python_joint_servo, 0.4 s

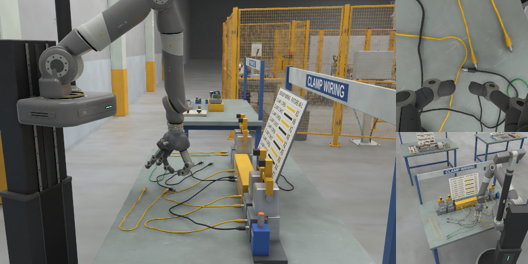R joints -28 48 17 128 -68 15 -64, 331 278 930, -1 1 -100, -96 26 2, 21, tips 0 -23 158, 30 125 157, 0 21 160, -30 122 159. Torso joints 970. Base. Camera 933 -948 1409, -37 90 -22, 92 38 0
arm.servo_j([-0.497, 0.842, 0.298, 2.225, -1.193, 0.262, -1.123])
arm.gripper.move(0.021)
arm.move_thumb(0.000, -0.023, 0.158)
arm.move_index(0.030, 0.125, 0.157)
arm.move_middle(0.000, 0.021, 0.160)
arm.move_ring(-0.030, 0.122, 0.159)
torso.move(0.970)
base.move(0.000, 0.000, 0.000)

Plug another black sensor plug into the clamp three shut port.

arm.servo_j([-0.814, 0.823, 0.022, 2.316, -1.295, 0.014, -0.817])
arm.gripper.move(0.022)
arm.move_middle(0.000, 0.022, 0.160)
arm.move_ring(-0.030, 0.125, 0.156)
torso.move(0.968)
